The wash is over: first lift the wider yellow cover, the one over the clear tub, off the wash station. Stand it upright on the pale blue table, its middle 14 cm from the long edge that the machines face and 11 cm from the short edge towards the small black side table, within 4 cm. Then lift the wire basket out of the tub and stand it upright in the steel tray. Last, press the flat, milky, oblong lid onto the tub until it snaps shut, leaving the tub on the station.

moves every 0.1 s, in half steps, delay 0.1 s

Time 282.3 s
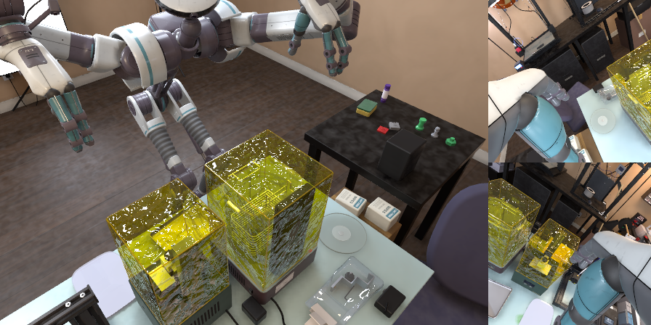C543 R407607400501600500566499424119t521486652i530630654m506630655e307589489 L542604465500600500434500575119t521513652i530370654m506370654e582615559

hold
Rt509505502i500504498m500501500
Rt546532501i502518492m500511498
Rt572569484i504529484m500528494
Rt564600459i506536476m500542485
Rt516608442i506530475m501545475
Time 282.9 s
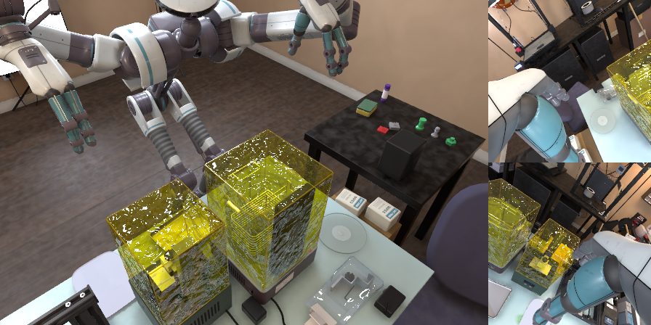C543 R407607400501600500565499424110t565514653i532646646m506642653e307589489 L542604465500600500434500575119t521513652i530370654m506370654e582615559

Rt481580453i504521480m501531478
Rt472543474
Rt487512493m500506494
Rt492504499i501504495
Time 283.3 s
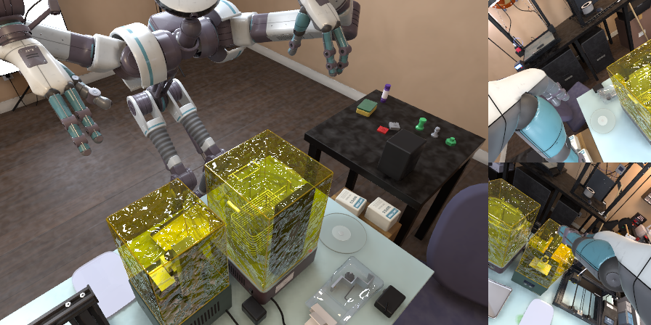C543 R407607400501600500565500424036t580624594i537673625m506688628e307589489 L542604465500600500434500575119t521513652i530370654m506370654e582615559

Lt509495502i500496498m500499500
Lt546468501i502482492m500489498
Rt499501499 Lt572431484i504471484m500472494
Lt564400459i506464476m500457485
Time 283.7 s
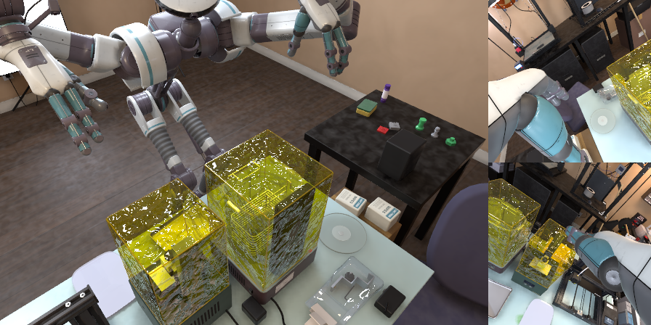C543 R407607400501600500566499424034t573627593i537674624m506690626e307589489 L542604465500600500434500575119t535507654i530365651m506367654e582615559

Lt516392442i506470475m501455475
Lt480420453i504479480m501469478
hold
Lt486487493m500494494
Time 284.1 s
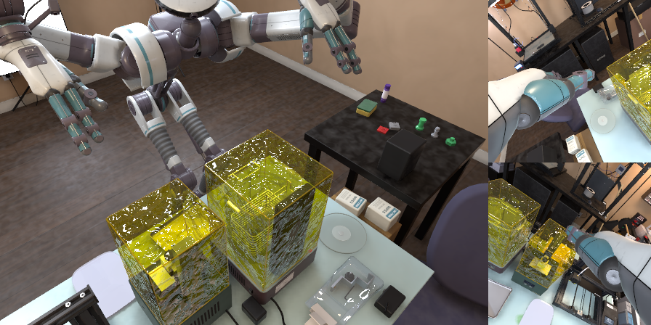C543 R407607400501600500566499424034t573628592i537674624m506690626e307589489 L542604465500600500434500575045t591388600i537328626m506316631e582615559

Lt492496499i501496495
R507514505502502498500 L499506496497498504500t499499499e503498507
R520534516505504495500 L496514489494492509500t499499500e505492515
R532558528510508492500 L493522481491486515500t499499499e505510505
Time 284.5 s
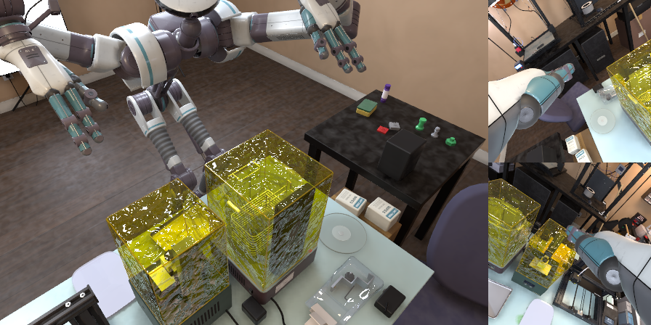C543 R408607400501600500565500424034t573628592i537674624m506690626e307589489 L542604465499600500433500575034t573373593i537326624m506310626e582615560

R540576538512512488500 L490528474488484520500e504536489
R546586541515512486500 L489536470486482524500t500499499
R550590541515512484500 L489536470486480524500t499499499
R549590543515512484500 L489538470486480524500t499500500
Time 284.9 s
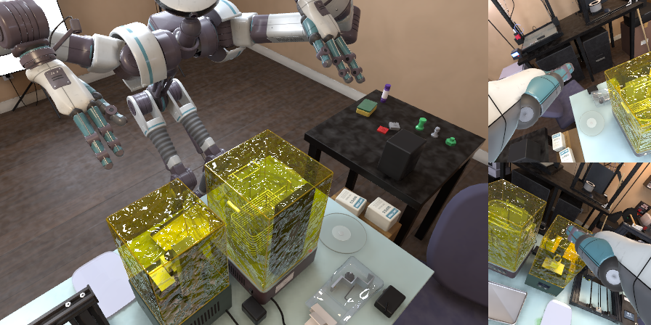C543 R416622407509599508560501420034t573628592i537674624m506690626e304592489 L540610460487599491426496567034t573372592i537326624m506310626e583620559

R547590543515514484500e495510503 L487536471486480524500
R547588543517514485500e497504504 L487536471486480524500
R549588545517514483500 L487538471486480524500
R549588543518516481500 L485540469485478526500
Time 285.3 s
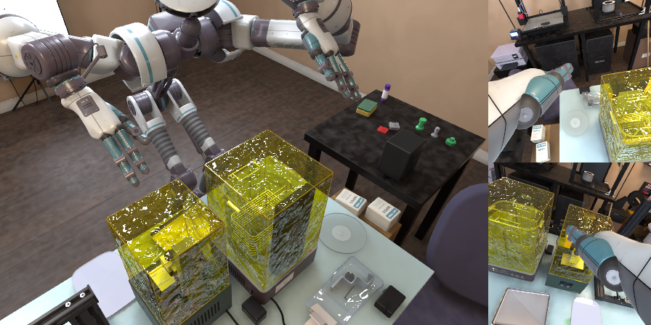C543 R426640417521596518552505415034t573628592i538674624m506690626e303595489 L536617453473594478418489556034t572372592i537326624m506310626e584630556

R547588543520516481500 L483544469483478527500
R545582543520518479500 L479544470483478527500e501556496
R544576540520520477500 L479546470483478527500
R540570538522520478500 L477544471483478525500
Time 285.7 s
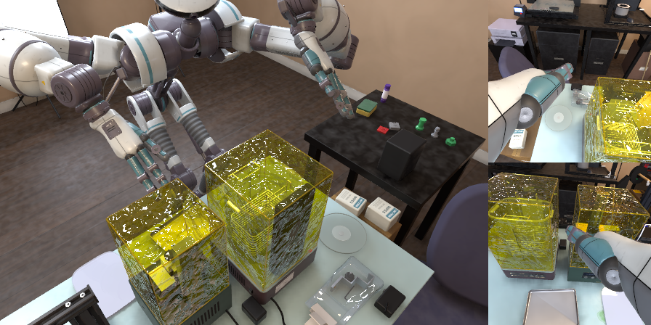C543 R437658426536589527543510410034t573628592i538674624m506690626e304596487 L533625446461584463413479545034t572372592i538326624m506310626e584642555

R536566535524520478500 L474546473485478526500
R533560532524520478500 L472546473485478526500
R529552530523520476500 L472544475485478526500
R528544527523520476500 L473542479486480524500
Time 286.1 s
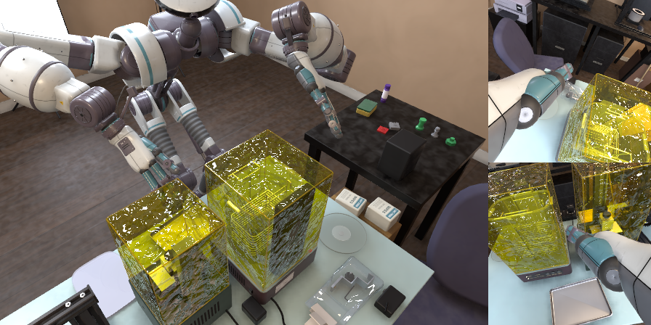C543 R445671433553577535532520407034t573628592i538674624m506690626e305597484 L527634439453571447412467534034t572372592i538326624m506310626e582654553

R524538525522522478500 L473540481486480524500e489556496
R521532520524522478500 L471542481486482524500e487556496
R519528520524522478500 L471540481486482522500
R517522517525520476500 L471540481486482520500
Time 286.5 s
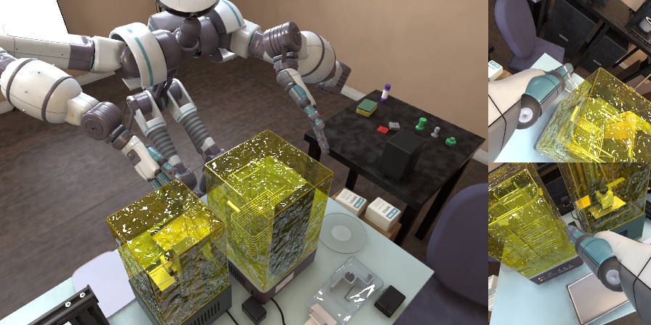C543 R451679439570561537522531407034t573628592i538674624m506690626e306598481 L521642435451556434414455525034t572372592i538326624m506310626e580666552

R516518515523520476500 L471538483486482520500i500497496
R514518515522520478500 L470538485488484520500
R514516515524522478500 L469536482488484520500
R514514513522518482500 L474532485489484518500e479544492
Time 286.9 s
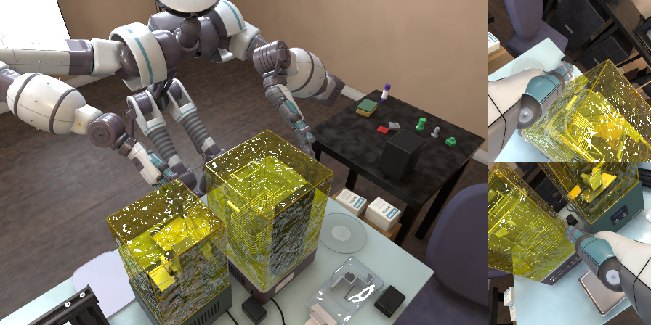C543 R455682442584542535515543411034t573628592i538674624m506690626e303610479 L515649431453543423419445520034t572372592i537326624m506310626e576678550

R513512508517512485500 L480526488491488515500
R508508503510508492500 L489514494494494509500
hold
hold
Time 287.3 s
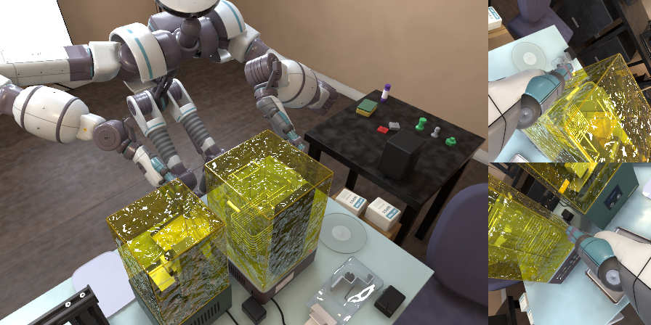C543 R458684443591528530512552416034t573628592i538674624m506690626e300621478 L511654428455533417423438517034t572372592i537326624m506310626e572685548

hold
hold
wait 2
L502502500
hold
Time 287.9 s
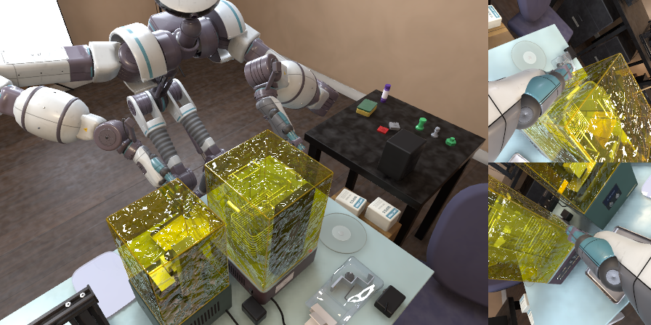C543 R458684443591528530512552416034t573628592i538674624m506690626e300622478 L511654428455533417423438517034t572372592i537326624m506310626e572686548

hold
hold
R517490485502500500500 L501502494498498498500
R535480466504500503500 L502506488496498497500
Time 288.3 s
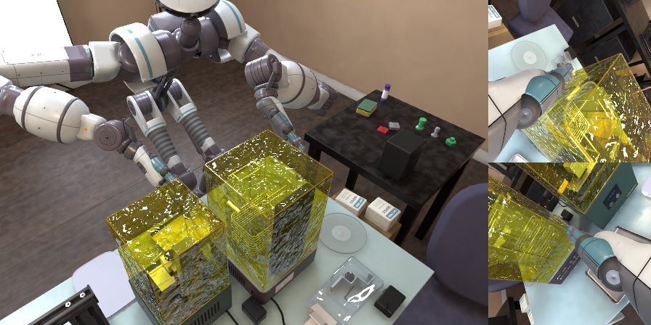C543 R458684443591528530512552416034t573628592i538674624m506690626e300622478 L511654428456533417423438517034t572372592i537326624m506310626e572686549

R553472442505500505500 L503510482495500495500
R561468432507500507500 L504512478495500495500
R564462426507502507500 L504510478493500495500
R562460426507502505500 L504510480493500495500
